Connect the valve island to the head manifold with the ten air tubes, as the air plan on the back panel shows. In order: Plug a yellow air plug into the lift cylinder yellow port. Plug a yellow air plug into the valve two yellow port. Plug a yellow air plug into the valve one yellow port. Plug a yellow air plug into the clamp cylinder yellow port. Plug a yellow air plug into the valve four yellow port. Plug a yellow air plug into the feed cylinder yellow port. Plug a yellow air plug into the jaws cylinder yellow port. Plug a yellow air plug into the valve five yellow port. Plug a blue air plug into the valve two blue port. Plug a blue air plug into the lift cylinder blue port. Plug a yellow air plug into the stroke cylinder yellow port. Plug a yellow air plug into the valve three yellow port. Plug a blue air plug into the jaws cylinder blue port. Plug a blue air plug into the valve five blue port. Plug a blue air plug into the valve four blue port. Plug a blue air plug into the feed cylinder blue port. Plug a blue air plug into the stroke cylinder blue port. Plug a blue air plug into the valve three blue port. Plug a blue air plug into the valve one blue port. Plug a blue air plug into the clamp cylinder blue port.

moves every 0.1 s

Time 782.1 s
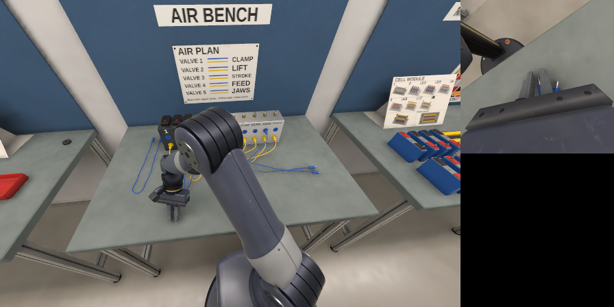C547 R448664314492587452401500516011e493550305

hold
hold
hold
hold
R502495496500499500500
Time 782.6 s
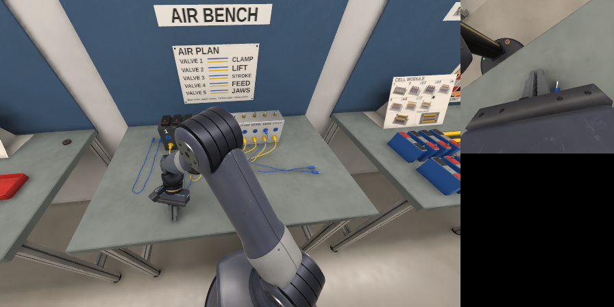C547 R448664314492587452401500516005e493550305

R503492492500497500500
R503496489500496500500
R502502488500496500500
R502504491500497500500
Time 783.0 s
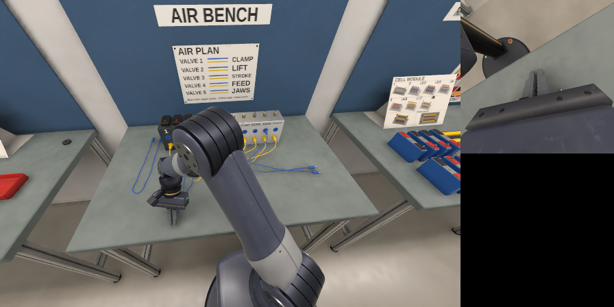C547 R449663310495587452401501511005e493549302

R502503496500499500521
hold
hold
R501499499
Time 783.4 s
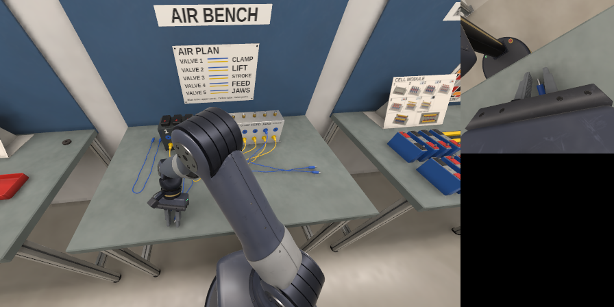C547 R449663309496587452401501511026e493549302

hold
hold
hold
hold
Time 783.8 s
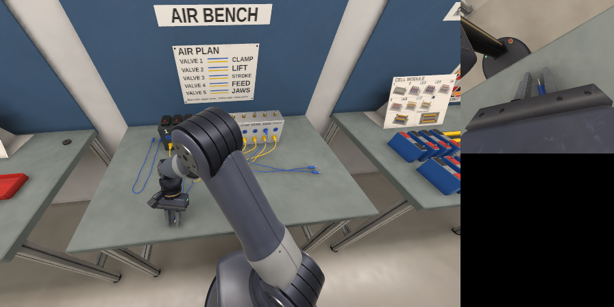C547 R449663309496587452401501511026e493549302

hold
hold
hold
R501499505500499500500
R502500511500498501500
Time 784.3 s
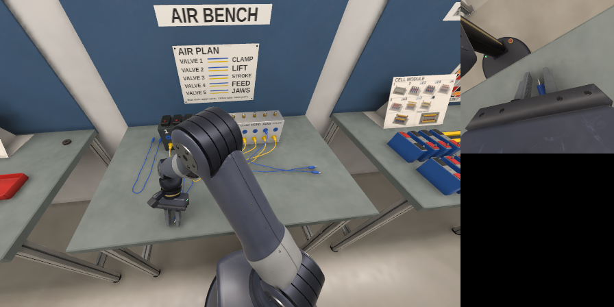C547 R449663310496587452401501510026e493549303

R503500515500498501500
R503500516
R502500513
R501500509
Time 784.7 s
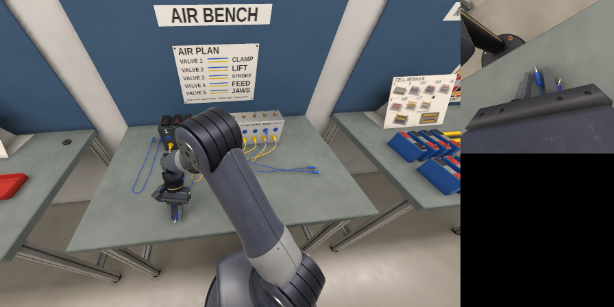C547 R450664317496587451400500508026e493551306

R501500505
R501500503
hold
hold
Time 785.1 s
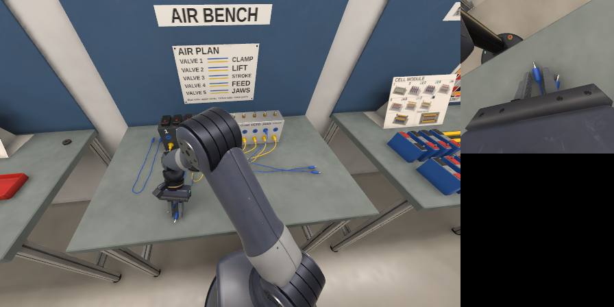C547 R450664318496587451400500508026e493552307

hold
R501500500501500500474
hold
hold
hold
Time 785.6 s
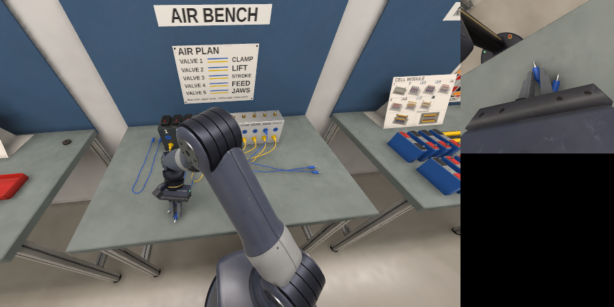C547 R450664318496588452400500508013e493551307

hold
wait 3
R501492499
R502481500500503500500
R502465503500512500500
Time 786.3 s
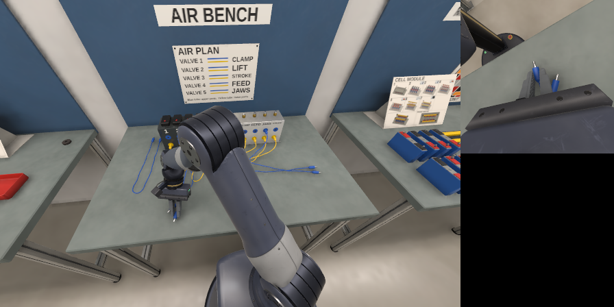C547 R450661318496588452400500509012e495549305

R503453508499521500500
R505445514499530500500
R505445520500536500500
R507453527500539500500
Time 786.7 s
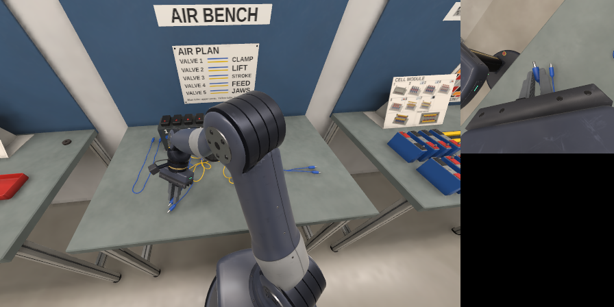C547 R451641323479587456410500544012e509538297

R508464534500540500500
R510474541500541500500
R510482544500541501500
R510491544500540501500
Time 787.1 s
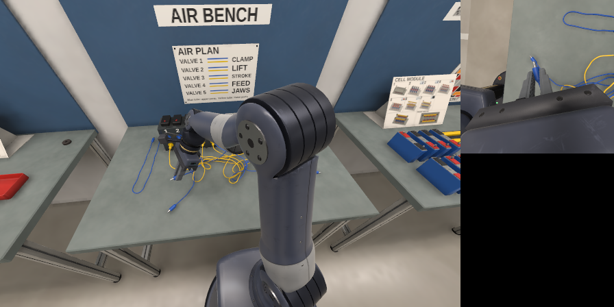C547 R454626341456587480458500591012e519534292

R511495545500541500500
R511498545500541499500
R511499545501541500500
R511500545501540500500
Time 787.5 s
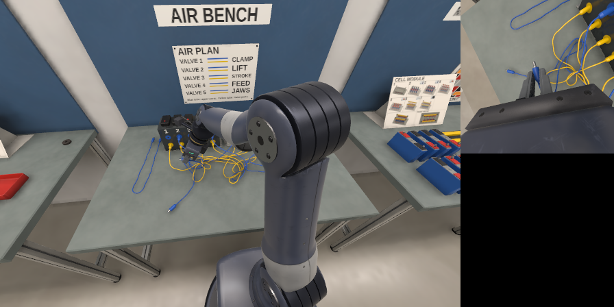C547 R458625358451587505511500599012e522533291

R511500545501540500500
R510501546501540499500
R510502546501538499500
R510505547501537500500
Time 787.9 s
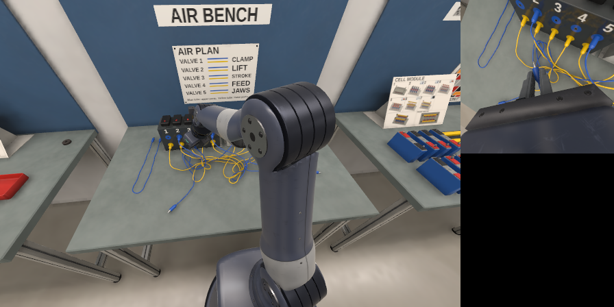C547 R463625381465587535570500571012e519535296

R511510547501536500500
R509520541500533500500
R505528533501529500500
R502526525501521499500
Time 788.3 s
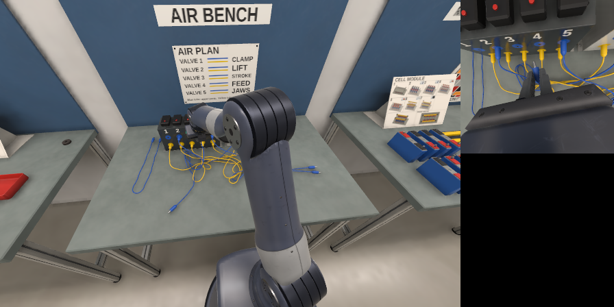C547 R466633399485587548596501529012e512542307

R500521521501515499500
R499514515501510500500
R499508510500506500500
R500503506
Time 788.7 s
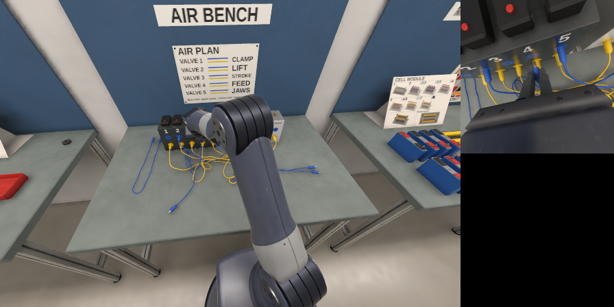C547 R466640406493586550599500513012e507549314

R501501503500501500500
hold
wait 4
R501499498
hold
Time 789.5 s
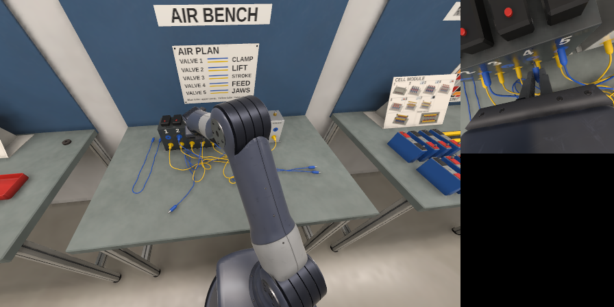C547 R466640407494587550599500512012e507549314

hold
hold
R501499502
R500499504
R500499505
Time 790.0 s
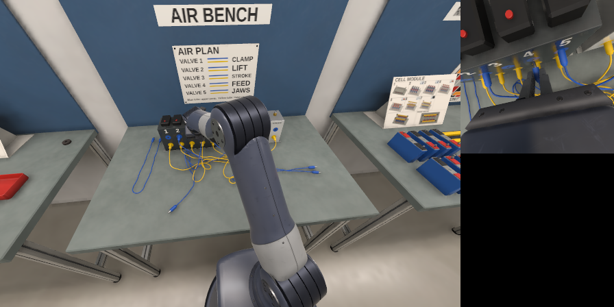C547 R466640408494586550599500512012e507550315

R501499505
R501499507
R500499508
R500499510
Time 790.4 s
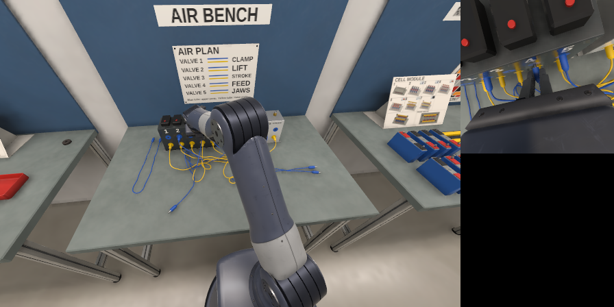C547 R465640411494587549599500512012e506552317

R500499510
R500499510
R500499509
R500499507
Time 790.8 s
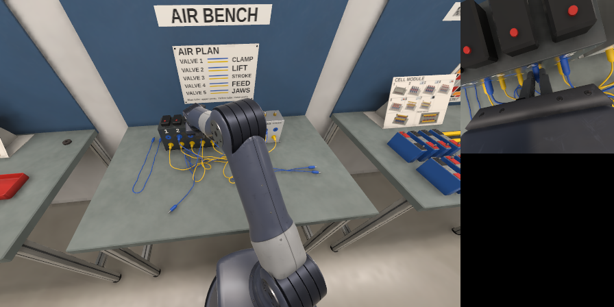C547 R465640413494587549599500512012e506553319

R500499506
R500499503
R501499499
hold
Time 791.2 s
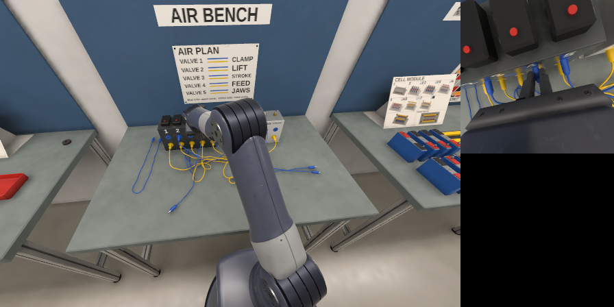C547 R465640412494587550599500512012e506552318

R501499499
hold
hold
R501499499500500500513
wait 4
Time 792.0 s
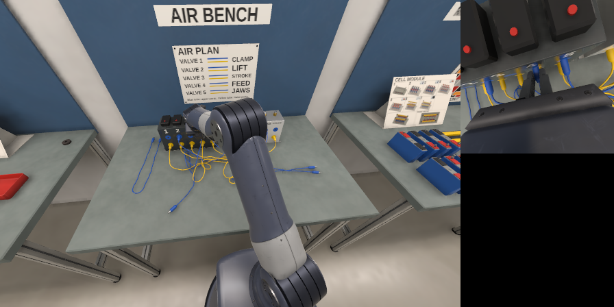C547 R465640412494587550599500512016e506552318

hold
hold
hold
R502495496
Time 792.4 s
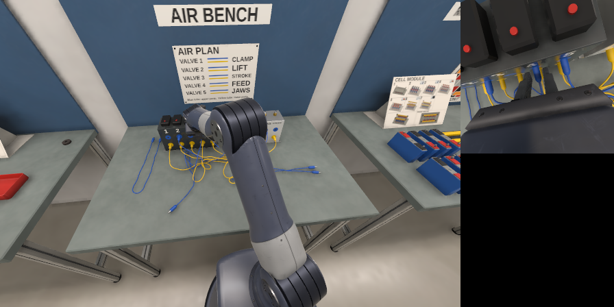C547 R465640412494587550599500512025e506552318

R502489492
R500483479501494500500
R497481463501482500500
R494486452500473500500
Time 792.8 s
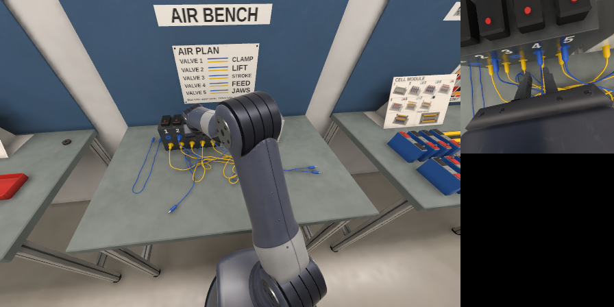C547 R464633400485586549596500529025e510545310

R492497452500468500500
R490505456500466500500
R490508460499466500500
R491509463499466500500
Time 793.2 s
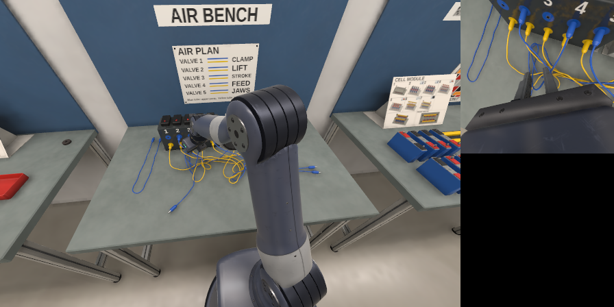C547 R460636382465587536571499571025e515538301

R491510464500465501500
R490510463500463501500
R489510462500461500500
R489511459499459500500
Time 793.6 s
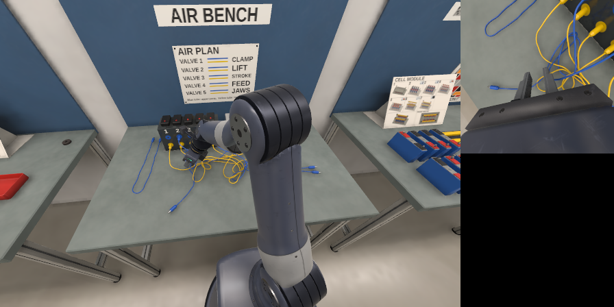C547 R455641365452587512522499598025e516538301

R489511459499459500500
R489511458500459500500
R488512456500458501500
R488512455499460501500
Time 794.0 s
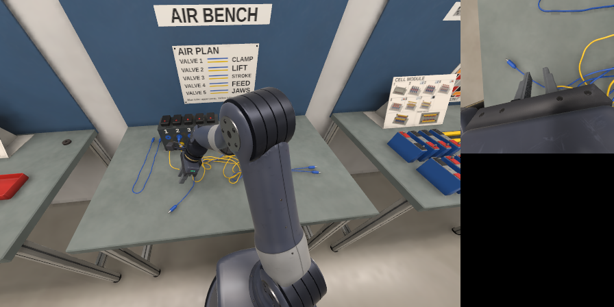C547 R451645349453587485468499595025e512541304

R489512455499464500500
R490510460500470500500
R491508465500477500500
R494507473500485500500
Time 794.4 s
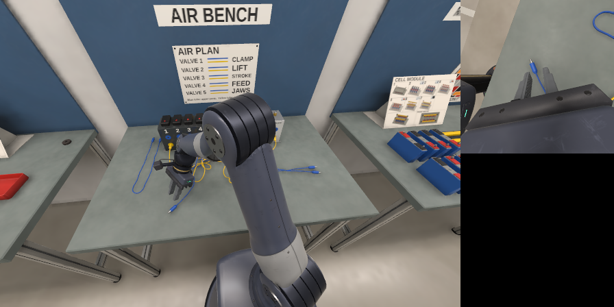C547 R446650331466587464428500569025e506543304

R496505481500490500500
R498502488499494500500
R499501494
R500500497500499500500
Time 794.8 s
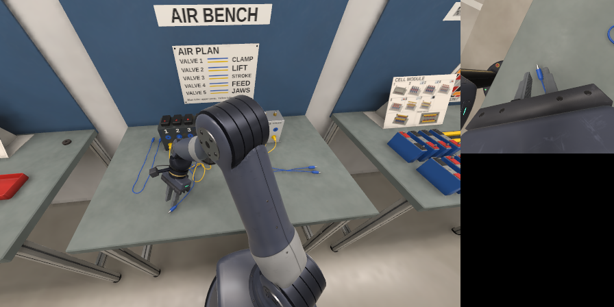C547 R444652326469587461423500564025e503544303

hold
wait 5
R501499501
hold
hold
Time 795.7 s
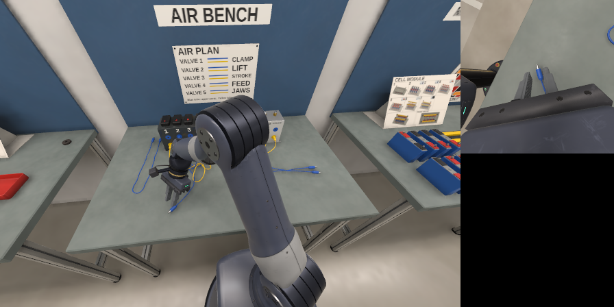C547 R444652327469587461422500563025e503544303

R501500499
R501501499
R501507499
R501514499500499501500
R501520499
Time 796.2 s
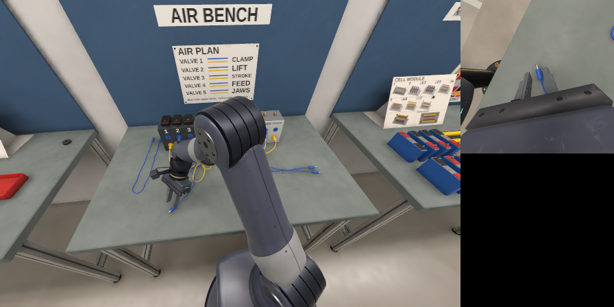C547 R444655326469587461422500563025e502545304

R501522499500499501500
R501518499
R501513499
R501507499
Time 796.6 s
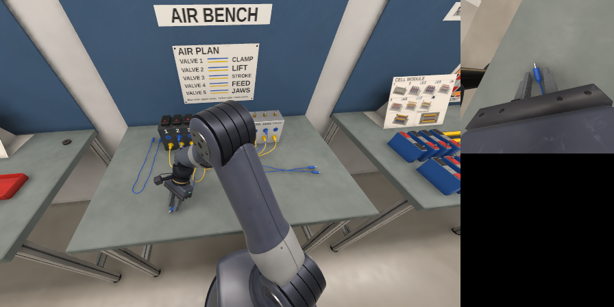C547 R444663326469586461421500562025e499549308

R501503500
R501500500
R501500500501500500474
hold
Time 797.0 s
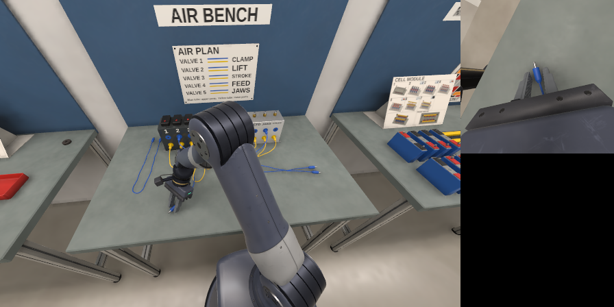C547 R444664326469586461421500562026e498549308

hold
R500500500500500500500
R500500500
hold
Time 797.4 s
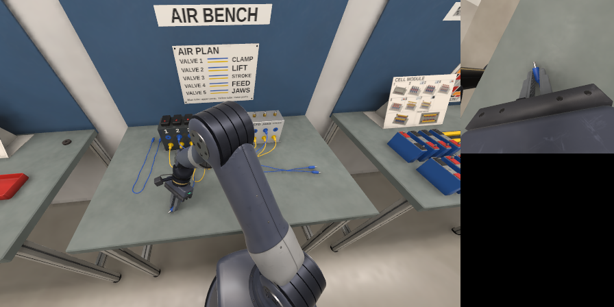C547 R444664326469587461421500562012e498549308

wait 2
R501493500
R503484502500502500500
R512475509500508500500
R524471518500513500500
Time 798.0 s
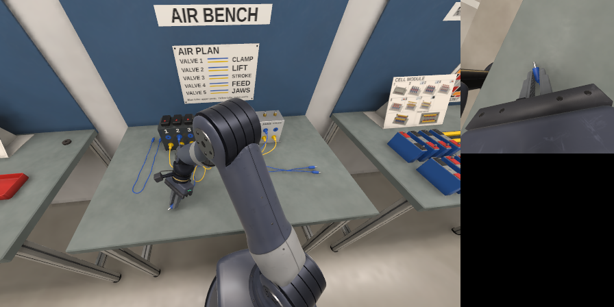C547 R446658328467587463425500566012e502546306

R535475528500519500500
R542481535500524500500
R545487538500528500500
R545490539500530500500
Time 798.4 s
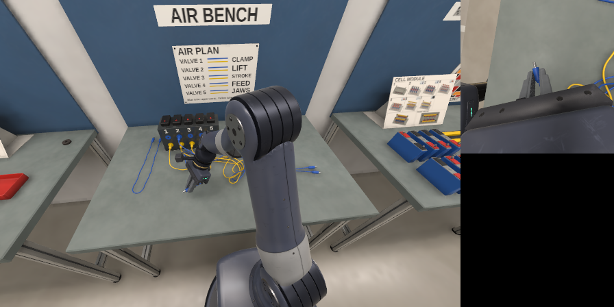C547 R460650340457586474446499584012e516539304

R546492539500532499500
R545492538500533499500
R546491539501536499500
R546492539501537500500
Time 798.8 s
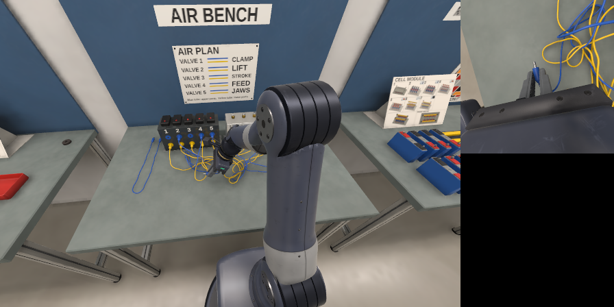C547 R482646359450587500500500600012e527536301

R544492538500537500500
R545492538500537499500
R545491539501537499500
R544491539501536499500
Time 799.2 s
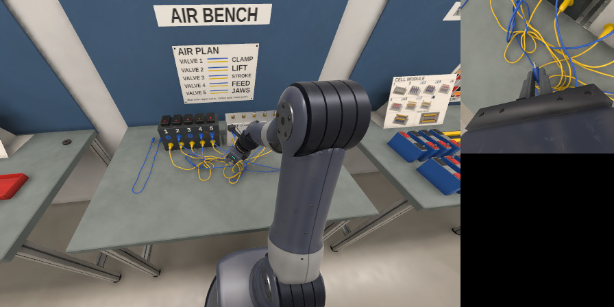C547 R501642376458586527553499585012e533535299

R545491539500535499500
R545492539500534500500
R545493540500532500500
R542493540500529499500
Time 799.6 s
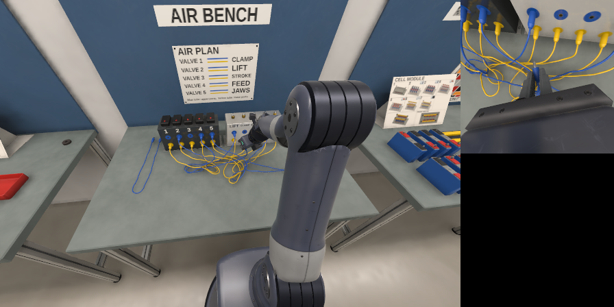C547 R518639391474586543585500553012e536536302

R537496539501525499500
R531499537501521499500
R521503531500514500500
R513505526500510500500
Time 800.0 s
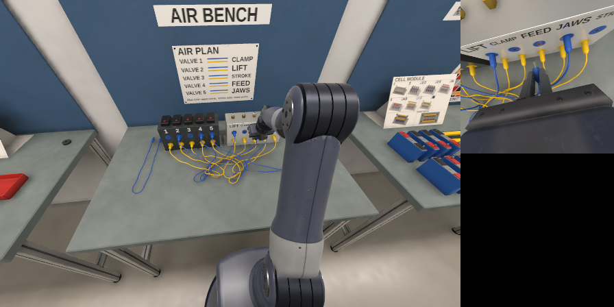C547 R534638409491586550598500519012e538541310

R507506518500507499500
R502504511501504499500
R500502506
R500501503
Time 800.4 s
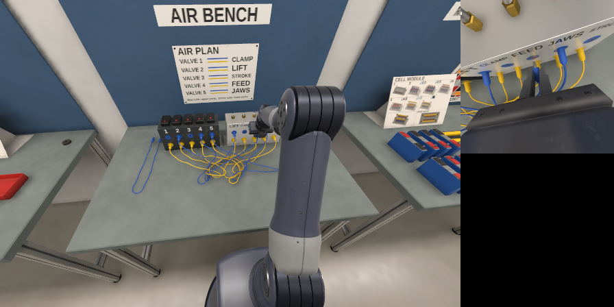C547 R536640415495586551599499512012e538544315

R500500500500500500500
R500499499
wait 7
R500499500
R500499503
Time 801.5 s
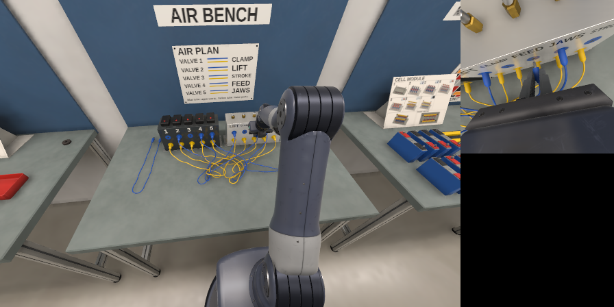C547 R536640415495586550599499511012e538544316

R500499505
R500499506
R499499507
R499499508
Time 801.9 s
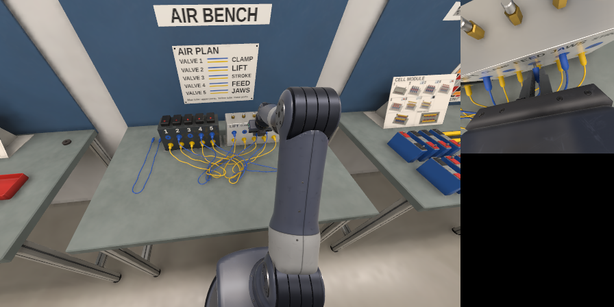C547 R535640418495586550599499511012e537545318

R499499509
R499499509
R499499510
hold
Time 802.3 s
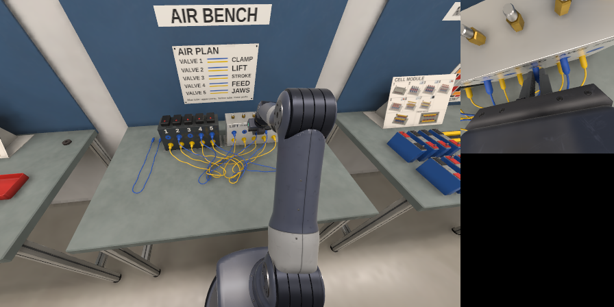C547 R535640421495587549599499511012e537547320

R500499506
R500499505
R500499502
R500499498
hold
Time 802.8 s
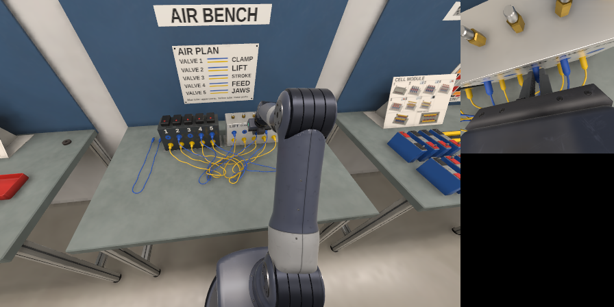C547 R535640420495587550599499512012e537546319

R500499498
hold
hold
R500499498500500500514
hold
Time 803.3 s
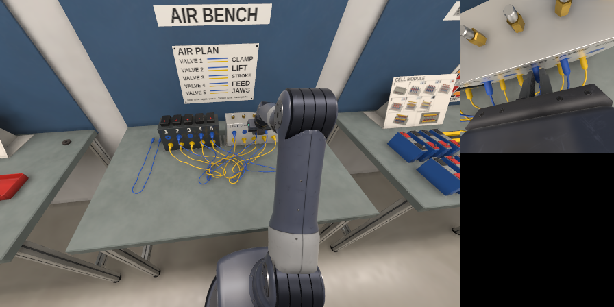C547 R535640420495586550599499511017e537546319

hold
hold
R501496497
R502490492
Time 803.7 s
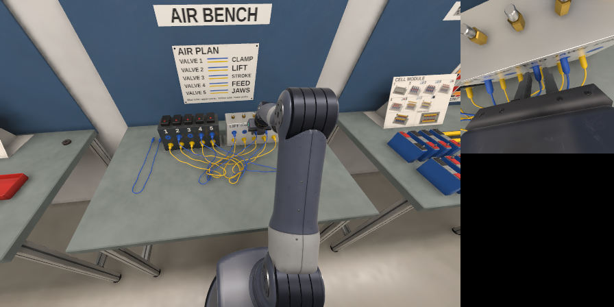C547 R535639419495586550599499511026e537546318

R509484483500504500500
R521482473500512500500
R535488468500521501500
R547499468500529501500
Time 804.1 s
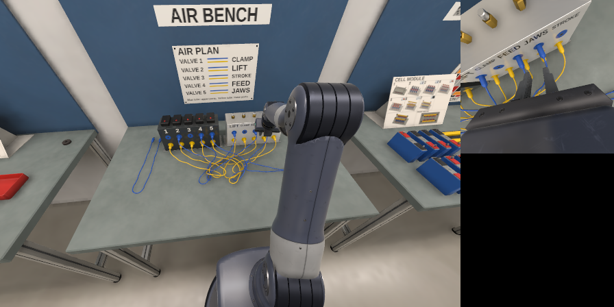C547 R546634408506586550599500489026e539539309

R550509472500533500500
R549514475500535500500
R549515476500537500500
R549515477500538499500
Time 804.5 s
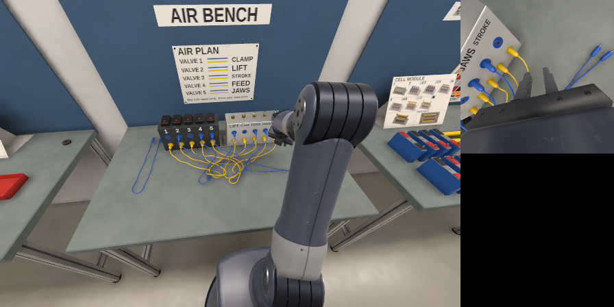C547 R567639397529586541581501441026e541538306

R550515477500538499500
R551516477500538500500
R551516477500536500500
R549516477500532500500
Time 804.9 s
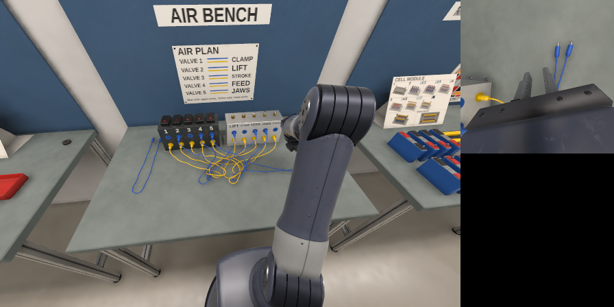C547 R588646387546586520539501408026e547542312

R543514479500526500500
R533510484500518499500
R524507488499512499500
R516505491499507500500
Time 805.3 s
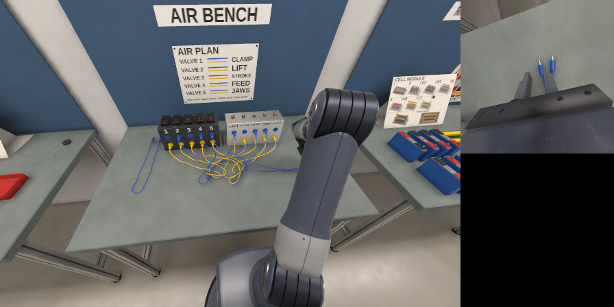C547 R601650382550586509516501401026e553546316

R510502494500504500500
R506501497
hold
hold
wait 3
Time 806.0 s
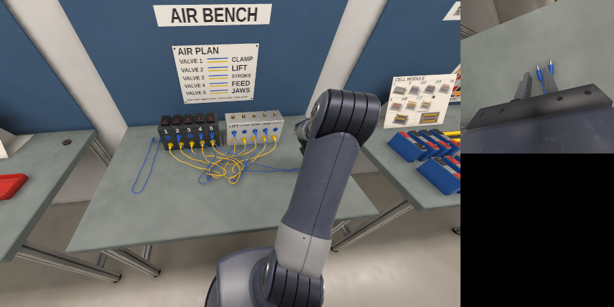C547 R604651380550586507512501401026e554546316

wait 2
R499507500500501499500
R499515500500502499500
R499521500500502499500
R500522500
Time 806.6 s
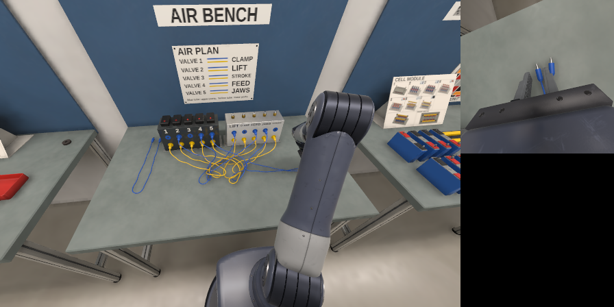C547 R603657381551586506510501400026e555549320

R500518499500501499500
R500512499
R500507499
R500503499
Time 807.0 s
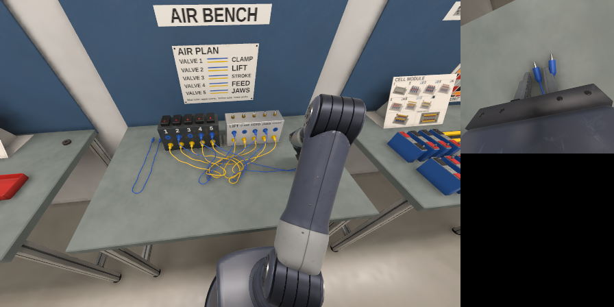C547 R603663381552585505509500400026e556552323

hold
R500500499501500500474
hold
hold
